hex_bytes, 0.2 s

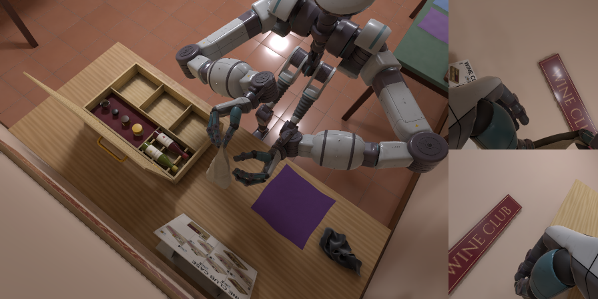R 57 836 393, -16 18 -97, -99 0 16, 0, tips 21 49 154, 30 64 155, 6 64 155. L 126 943 354, -99 -17 -1, -1 0 100, 26, tips 22 -35 153, 30 -81 155, 5 -81 154. Base. Camera 2197, 7 91 40, 100 -8 0

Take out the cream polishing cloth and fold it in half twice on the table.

800800800800800800FFF8008008008008008008008008007F080C8657FC811816C87800800800800800800800800800800800800
